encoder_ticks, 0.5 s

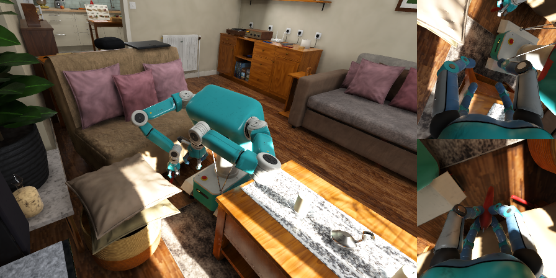R joints 104 39 -127 125 -134 61 18, 328 -205 256, 4 -13 -99, 32 -94 13, 15, tips 0 -15 121, 14 0 122, 0 14 122, -14 0 122. L joints 104 66 -53 120 -66 87 -33, 433 118 620, -19 -29 -94, -37 -86 34, 55, tips 0 34 124, 34 0 123, 0 -34 124, -34 0 123. Torso joints 7. Base. Camera 1027 737 1271, -63 -58 -52, -70 71 6
3227,2492,598,3469,524,2739,2253,15,0,-15,121,14,0,122,0,14,122,-14,0,122,3232,2799,1447,3419,1295,3035,1673,55,0,34,124,34,0,123,0,-34,124,-34,0,123,7,0,0,2048

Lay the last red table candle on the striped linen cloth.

3353,2631,626,3573,637,2551,2005,0,-1,6,108,-13,-4,104,-3,-10,106,15,-4,101,3193,2800,1453,3459,1270,2930,1911,55,0,34,124,34,0,123,0,-35,123,-34,0,123,8,0,0,2048
